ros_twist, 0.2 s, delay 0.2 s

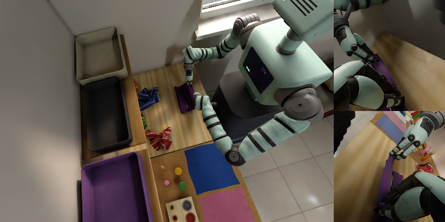R 326 -209 76, -1 0 -100, 33 95 0, 0, tips 12 35 105, 16 46 105, 3 39 105. L 327 -61 80, 0 -1 -100, 6 100 -1, 0, tips 12 -33 105, 18 -41 105, 3 -39 105. Base. Camera 568 332 955, -4 -40 -92, -96 25 -7

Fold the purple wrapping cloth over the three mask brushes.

right_twist: {linear: {x: 0.058, y: -0.002, z: 0.028}, angular: {x: 0.00, y: 0.02, z: -0.09}}
right_gripper: {position: 0.001}
right_thumb: {thumb_x: 0.000, thumb_y: 0.000, thumb_z: 0.000}
right_index: {index_x: 0.000, index_y: 0.000, index_z: 0.000}
right_middle: {middle_x: 0.000, middle_y: 0.000, middle_z: 0.000}
left_twist: {linear: {x: 0.061, y: -0.004, z: 0.031}, angular: {x: 0.00, y: -0.01, z: 0.13}}
left_gripper: {position: 0.000}
left_thumb: {thumb_x: 0.000, thumb_y: 0.000, thumb_z: 0.000}
left_index: {index_x: 0.000, index_y: 0.000, index_z: 0.000}
left_middle: {middle_x: 0.000, middle_y: 0.000, middle_z: 0.000}
cmd_vel: {linear: {x: 0.000, y: 0.000}, angular: {z: 0.00}}
